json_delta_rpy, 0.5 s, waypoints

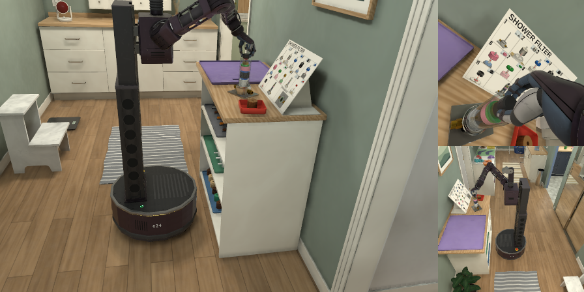R 488 -94 1067, 0 1 -100, 98 -21 0, 25, tips 16 20 105, 20 57 105, 6 59 105, -9 36 48, -18 35 44. Base. Camera -34 -1785 1463, 21 86 -46, 98 -21 5

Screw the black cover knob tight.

{"arm": {"position": {"x": -0.3, "y": -0.2, "z": -0.6}, "rotation": {"roll": -0.1, "pitch": 0.0, "yaw": -19.1}, "grip": 0.12, "thumb": {"thumb_x": -2.3, "thumb_y": 17.2, "thumb_z": -4.7}, "index": {"index_x": -1.0, "index_y": -9.0, "index_z": -2.0}, "middle": {"middle_x": -0.4, "middle_y": -10.1, "middle_z": -3.2}, "ring": {"ring_x": 0.0, "ring_y": -0.2, "ring_z": -0.9}, "little": {"little_x": 0.7, "little_y": -0.5, "little_z": -0.3}}, "base": {"forward": 0.0, "left": 0.1, "turn_left": 0.0}}
